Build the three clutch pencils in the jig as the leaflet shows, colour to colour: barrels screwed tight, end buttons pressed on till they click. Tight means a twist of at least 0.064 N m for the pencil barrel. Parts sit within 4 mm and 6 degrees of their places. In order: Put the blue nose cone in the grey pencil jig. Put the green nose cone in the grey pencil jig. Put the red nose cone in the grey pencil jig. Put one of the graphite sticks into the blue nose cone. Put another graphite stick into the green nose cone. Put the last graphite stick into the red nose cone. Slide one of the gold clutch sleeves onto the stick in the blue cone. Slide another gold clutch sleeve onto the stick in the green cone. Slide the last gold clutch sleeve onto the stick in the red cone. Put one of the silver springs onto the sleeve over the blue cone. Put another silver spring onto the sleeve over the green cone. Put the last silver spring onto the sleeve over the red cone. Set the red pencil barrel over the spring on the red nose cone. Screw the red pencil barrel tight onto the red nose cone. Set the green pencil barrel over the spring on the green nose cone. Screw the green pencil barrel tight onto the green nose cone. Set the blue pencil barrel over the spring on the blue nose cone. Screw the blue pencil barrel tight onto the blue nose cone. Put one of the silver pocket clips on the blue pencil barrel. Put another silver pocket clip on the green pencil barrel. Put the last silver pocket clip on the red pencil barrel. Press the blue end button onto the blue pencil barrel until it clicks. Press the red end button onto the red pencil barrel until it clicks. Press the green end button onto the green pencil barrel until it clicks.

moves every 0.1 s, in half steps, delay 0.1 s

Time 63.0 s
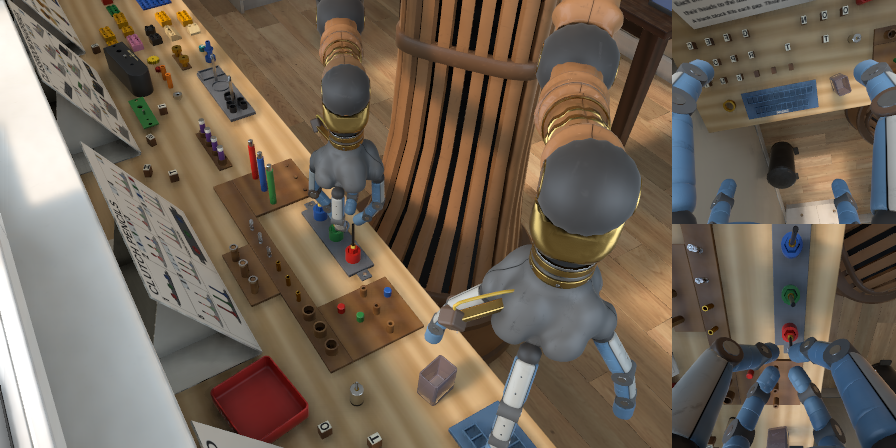C546 R502722471500600501596500473023t500479679i521500679m500521679r479500679e502673572 L555664351500600499411500546195t500610679i610500679m500390679r390500679e585624447

R413528486
R410540483
R415540485
R425536488
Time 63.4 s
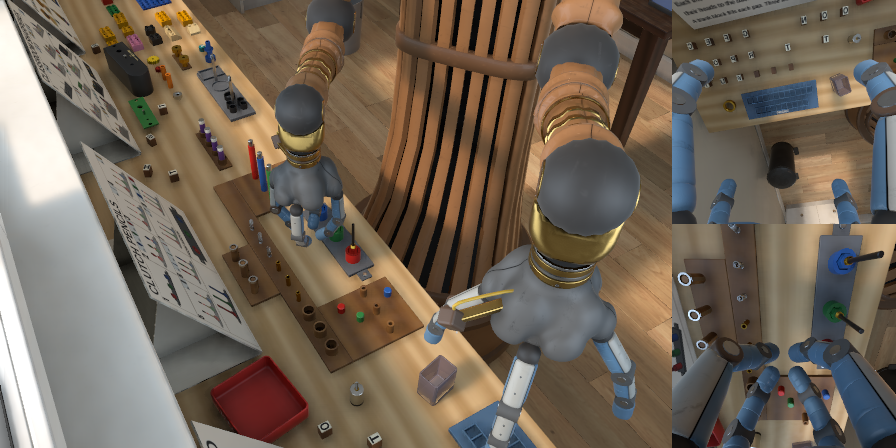C546 R485729467500600501596500473023t500479679i521500679m500521679r479500679e498672569 L555664351500600499411500546195t500610679i610500679m500390679r390500679e585624447

R439532491
R452526492
R471520496
R483514500
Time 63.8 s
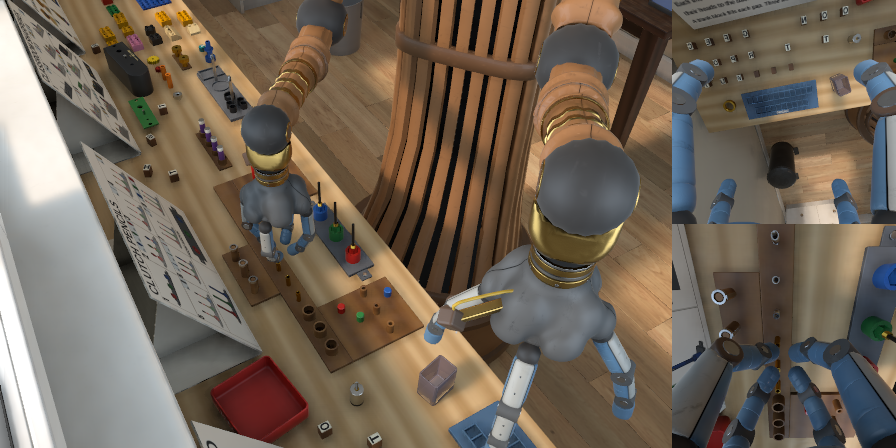C546 R472736465500600501596500473023t500479679i521500679m500521679r479500679e493671566 L555664351500600499411500546195t500610679i610500679m500390679r390500679e585624447

R493506503
hold
hold
hold
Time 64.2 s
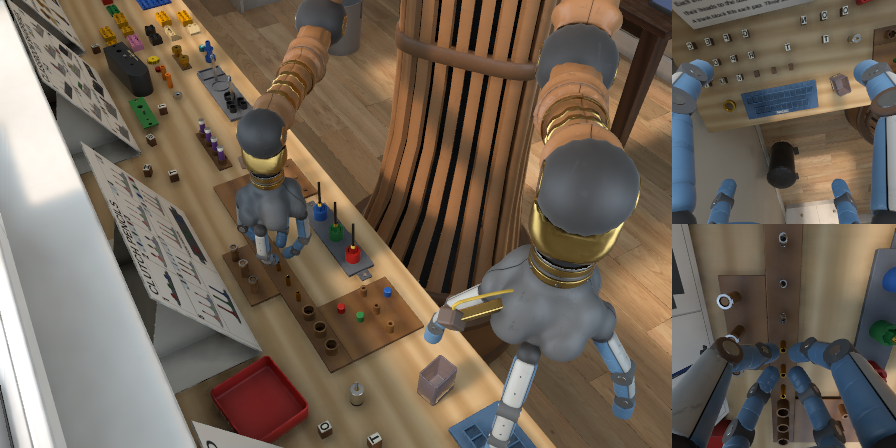C546 R471737465500600501596500473023t500479679i521500679m500521679r479500679e493671566 L555664351500600499411500546195t500610679i610500679m500390679r390500679e585624447

R501514502
R499528503
R499536503e487498494
R498536501
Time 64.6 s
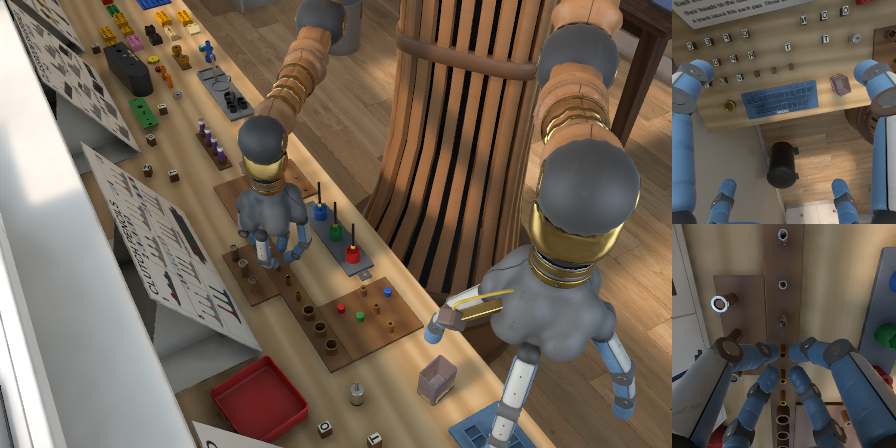C546 R471741465500600501596500473023t500479679i521500679m500521679r479500679e494671566 L555664351500600499411500546195t500610679i610500679m500390679r390500679e585624447

R497528503
R501518502t500504500i497500500m500497500r503500500
R501510502t500506500i495500500m500494500r505500500
Rt500506500r505500500
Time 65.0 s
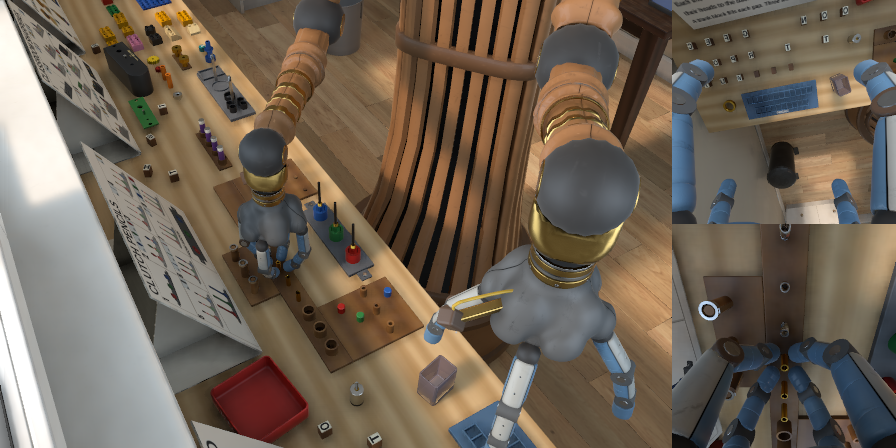C546 R470747465500600501596500473020t500481679i520500679m500520679r480500679e492671566 L555664351500600499411500546195t500610679i610500679m500390679r390500679e585624447

Rt500506500i495500500m500494500r506500500
Rt500506500i495500500m500494500r506500500
Rt500506500i495500500m500494500r506500500
R501496502i494500499r506500499
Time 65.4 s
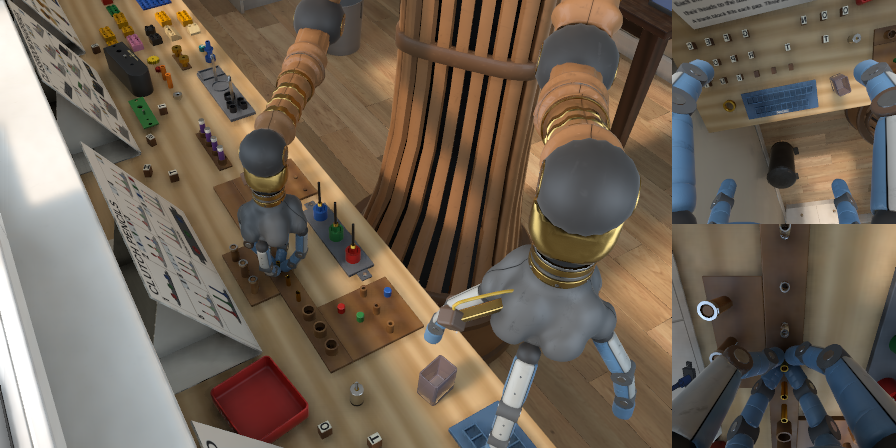C546 R470747465500600501596500473007t500488680i514500679m500514680r486500680e493671566 L555664351500600499411500546195t500610679i610500679m500390679r390500679e585624447

R501482504t500501499i496500500m500499499r502500499
R501466504t500506496i493500496m500491494r507500495
R502458506t500510494i488499492m500485491r513500492
R507456512t500513493i484499489m500481489r517500490
